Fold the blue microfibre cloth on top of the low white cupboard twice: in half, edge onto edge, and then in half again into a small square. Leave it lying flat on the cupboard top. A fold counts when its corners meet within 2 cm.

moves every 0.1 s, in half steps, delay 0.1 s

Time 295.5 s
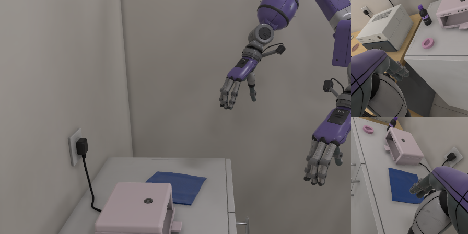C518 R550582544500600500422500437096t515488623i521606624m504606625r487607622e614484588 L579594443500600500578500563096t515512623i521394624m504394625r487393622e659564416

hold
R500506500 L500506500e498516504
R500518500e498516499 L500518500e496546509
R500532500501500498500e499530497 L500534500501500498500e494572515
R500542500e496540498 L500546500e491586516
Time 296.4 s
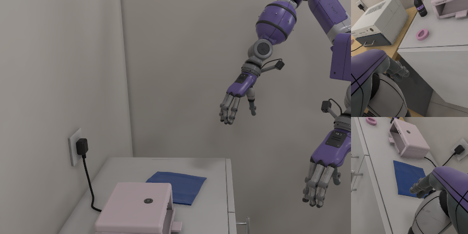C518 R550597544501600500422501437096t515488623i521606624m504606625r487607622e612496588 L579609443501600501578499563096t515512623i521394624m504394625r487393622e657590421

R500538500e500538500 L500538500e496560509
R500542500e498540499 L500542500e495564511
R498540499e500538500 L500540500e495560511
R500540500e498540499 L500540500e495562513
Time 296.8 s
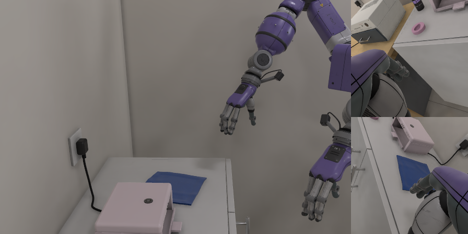C518 R550605544501600500422501437096t515488623i521606624m504606625r487607622e611503588 L579617443500600500578499563096t515512623i521394624m504394625r487393622e656600423

R500538500e500538500 L500538500e493562517
R500536500e502538501 L499536502e492564518
R500528500499500502500e509534499 L500526500499500502500e488558519
R502516501e511524500 L500516500e489548521
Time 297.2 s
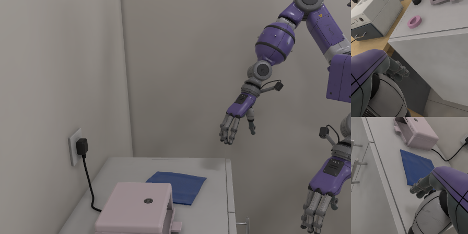C518 R550613544500600500422500437096t515488623i521606624m504606625r487607622e612513588 L579625443500600500578500563096t515512623i521394624m504394625r487393622e654617427

L500502500e493522517
Le497506507
L500502500
hold
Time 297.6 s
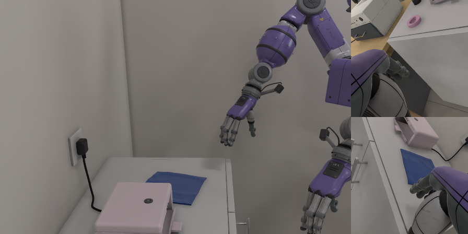C518 R550614544500600500422500437096t515488623i521606624m504606625r487607622e613514588 L579625443500600500578500563096t515512623i521394624m504394625r487393622e653620429

hold
R494500498500498500500t500506501i500494501m500494500r500494500
R489500495500496500500t500511501i500489501m500488500r500488500
R475500492500492500500t500512501i500488501m500488500r500488500
R460498486499488502500t500513500i500488500m500488500r500488500
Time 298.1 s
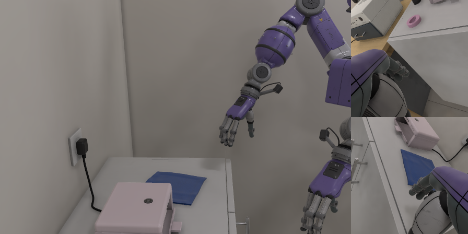C518 R549613544500600500423500436091t515494624i521599626m504600625r488600622e612514588 L579625443500600500578500563096t515512623i521394624m504394625r487393622e653620429

R446496479497484503500t500512500i500489500m500488500r500488500
R430496475497480503500t500512500i500489500m500488500r500488500
R423496472497478503500t500512500i500489500m500488500r500488500
R421498471497476503500t500511500i500489500m500489500r500490500
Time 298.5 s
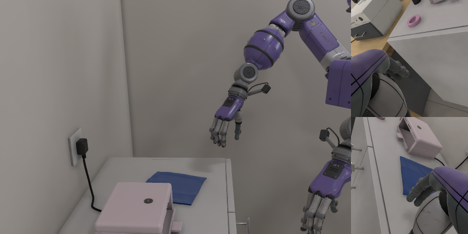C518 R537613540498600498431498427060t515509624i521584626m504584625r488584622e603520590 L579625443500600500578500563096t515512623i521394624m504394625r487393622e653620429

R421498471497474503500t500510499i500495499m500497499r500495500e435564510
R421500471497476503500t500499500i500498500m500498500e435570505
R419504470496476505500t500501500i500499500m500498500r500498500e436570493
R419508470494476504500t501512498i500491499m500495500
